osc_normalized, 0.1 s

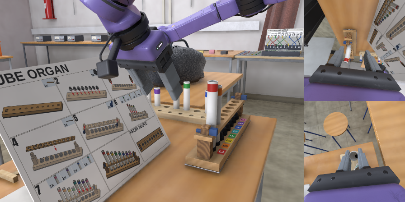R 771 -270 124, 57 1 -82, 2 -100 1, 24. L 380 180 216, -7 -57 -82, 99 -11 0, 62. Base. Camera 117 603 330, 54 -80 -27, -83 -55 -2

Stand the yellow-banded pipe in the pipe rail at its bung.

[-0.006, 0.002, 0.025, 0.000, 0.000, 0.000, 1.00, 0.000, 0.000, 0.000, 0.000, 0.000, 0.000, -0.31, 0.000, 0.000, 0.000]
